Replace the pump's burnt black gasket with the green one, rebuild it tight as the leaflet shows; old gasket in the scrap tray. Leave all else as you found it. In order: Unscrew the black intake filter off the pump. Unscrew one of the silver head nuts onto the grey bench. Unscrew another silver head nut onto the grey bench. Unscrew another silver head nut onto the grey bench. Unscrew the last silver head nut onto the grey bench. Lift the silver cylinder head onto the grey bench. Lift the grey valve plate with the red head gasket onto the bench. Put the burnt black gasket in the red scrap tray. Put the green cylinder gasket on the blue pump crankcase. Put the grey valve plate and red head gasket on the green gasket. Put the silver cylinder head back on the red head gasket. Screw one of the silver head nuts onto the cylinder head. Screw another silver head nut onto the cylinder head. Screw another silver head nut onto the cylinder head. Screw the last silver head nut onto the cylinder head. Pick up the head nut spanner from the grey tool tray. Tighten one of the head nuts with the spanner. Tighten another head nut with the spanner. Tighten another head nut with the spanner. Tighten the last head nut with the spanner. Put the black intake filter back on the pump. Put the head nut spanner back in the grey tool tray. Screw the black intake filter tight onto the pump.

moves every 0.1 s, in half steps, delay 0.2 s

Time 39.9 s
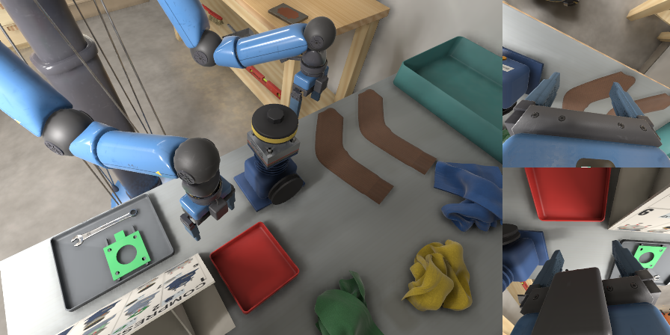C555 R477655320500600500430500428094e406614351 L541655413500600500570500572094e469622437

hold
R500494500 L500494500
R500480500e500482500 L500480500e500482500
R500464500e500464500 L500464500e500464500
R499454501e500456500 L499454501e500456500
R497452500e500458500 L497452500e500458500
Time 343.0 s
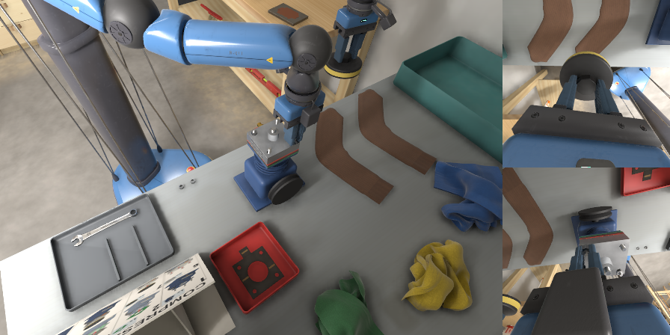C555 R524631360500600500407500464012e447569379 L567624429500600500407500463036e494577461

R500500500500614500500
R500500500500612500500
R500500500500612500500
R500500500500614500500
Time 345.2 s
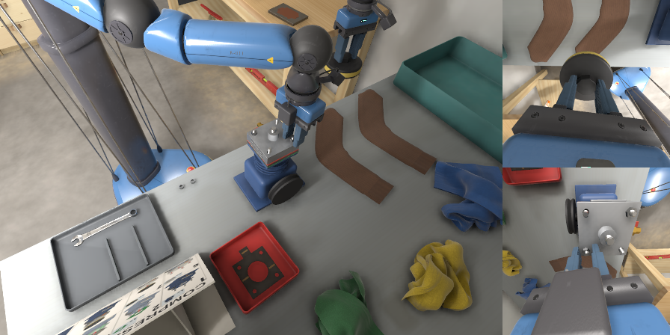C555 R525631360500600500419500559023e447569379 L567624429500600500407500463036e494577461

R497498499500384500500
R497498499500384500500
R500498500500384500500
R500500500500384500500
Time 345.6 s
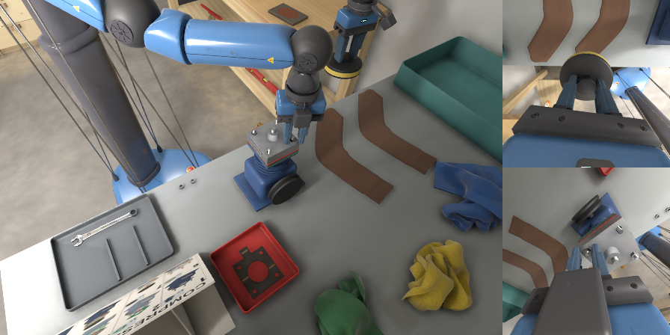C555 R525631360500600500404500474023e447569379 L567624429500600500407500463036e494577461

R498500501500384500500
R498500501500382500500
R500498500500384500500
R500498500500384500500
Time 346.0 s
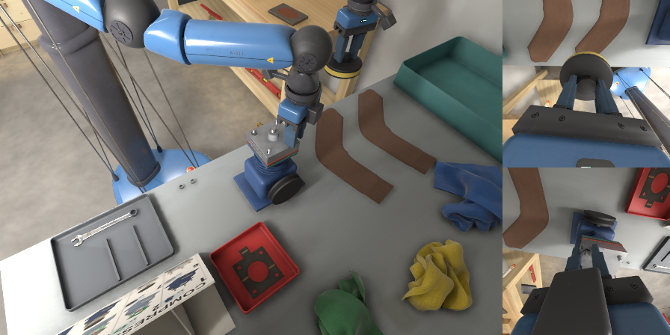C555 R525631360500600500461500408023e447569379 L567624429500600500407500463036e494577461

R498498501500384500500
R498498501500384500500
R500500500500384500500
R500500500500384500500
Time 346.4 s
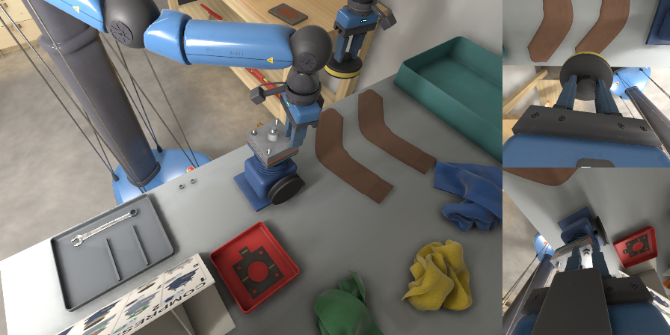C555 R525631360500600500547500412023e447569379 L567624429500600500407500463036e494577461

R500498500500384500500
R498498501500382500500
R497498499500384500500
R497500499500386500500
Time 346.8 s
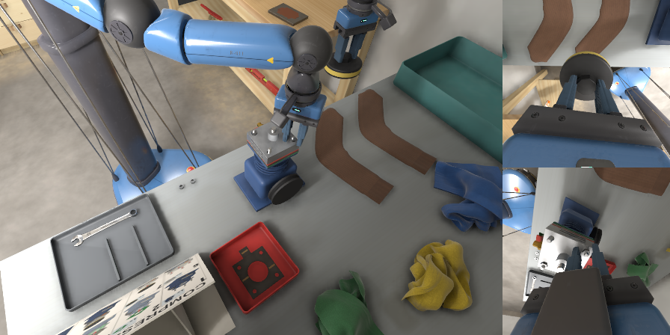C555 R525631360500600500598500482023e447569379 L567624429500600500407500463036e494577461

R500500500500400500500
R500500500500422500477
R500498500500456500500
hold
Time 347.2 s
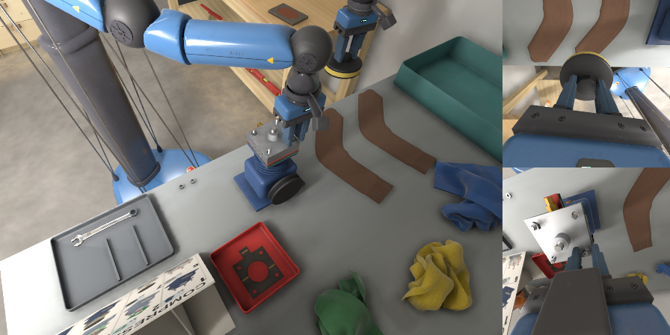C555 R525631360500600500581500558023e447569379 L567624429500600500407500463036e494577461

R498498501499498498500
hold
hold
R498500501500508500500
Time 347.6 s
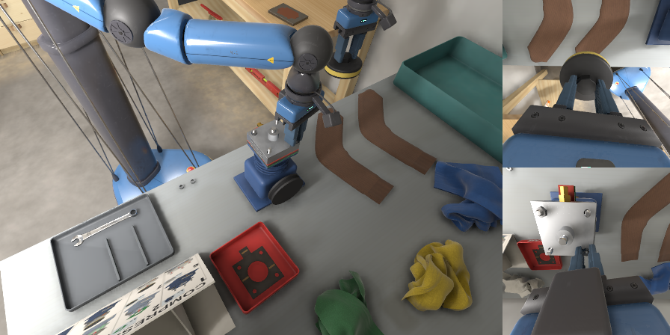C555 R525631360500600500573500568012e447570379 L567624429500600500407500463036e494577461

R498500501500548500500
R498500501500592500500
R498500501502610499500
R498500501502612499500
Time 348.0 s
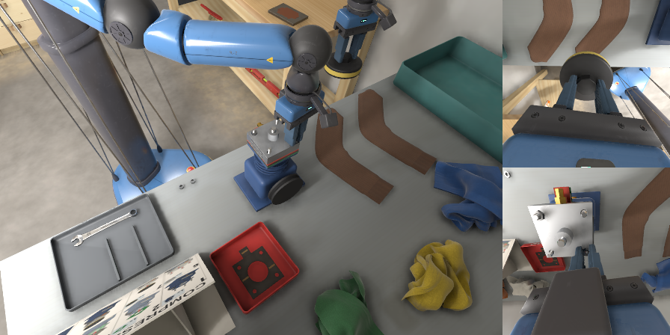C555 R525631360500600500588500547012e447569379 L567624429500600500407500463036e494577461

R499500503501612502500
R499500503501614502500
R501500502500614500500
R501500502500612500500
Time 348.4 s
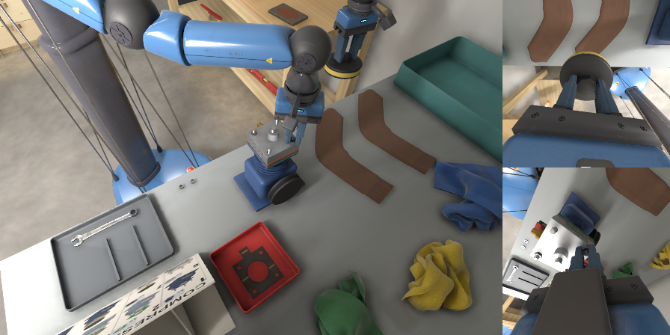C555 R524631360500600500593500463012e447569379 L567624429500600500407500463036e494577461

R501500502500612500500
R501500502500614500500
R501500502500614500500
R500500500500612500500
